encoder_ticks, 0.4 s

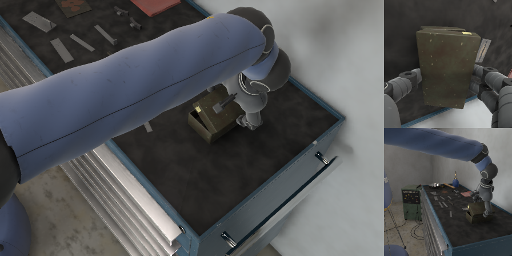R joints -26 119 14 89 -50 45 30, 750 -635 89, 21 43 -88, 0 90 44, 79, tips 0 -55 176, 15 47 178, -15 46 178. Torso joints 555. Camera 254 -1016 826, 42 41 -81, 75 -66 5
1752,3399,2208,3059,1477,2565,2392,79,0,-55,176,15,47,178,-15,46,178,555

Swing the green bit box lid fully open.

1705,3353,2238,2978,1510,2718,2388,64,0,-45,176,15,38,177,-15,37,177,555
